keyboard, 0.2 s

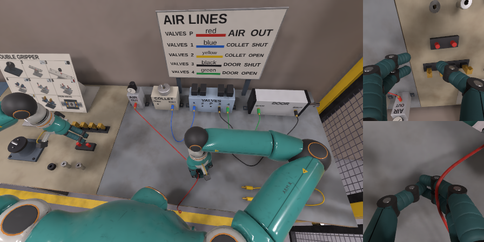R 19 689 187, 6 99 -15, -93 0 -36, 0, tips 0 -4 144, 12 2 146, -12 2 146. L -458 568 302, 2 99 10, -96 0 29, 40, tips 0 29 145, 12 -28 147, -12 -28 146. Base. Camera 732, -7 85 53, 100 8 0

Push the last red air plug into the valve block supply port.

R> d4 s2 L> x1
